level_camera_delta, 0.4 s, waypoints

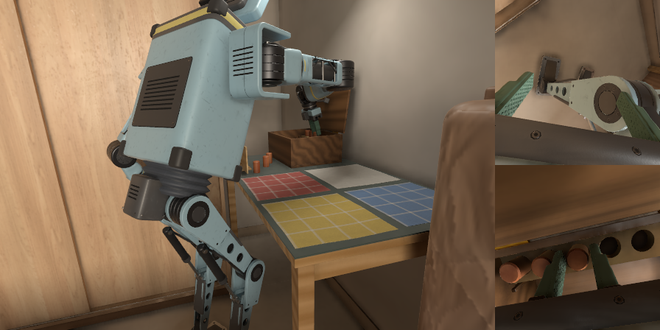R 329 174 1280, 26 96 7, 24 1 -97, 32. L -284 610 1112, 48 87 -10, 72 -46 -51, 110. Base. Camera 1073, -1 24 97, 100 6 0

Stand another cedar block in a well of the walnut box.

R497460499 L500500500 B500500500
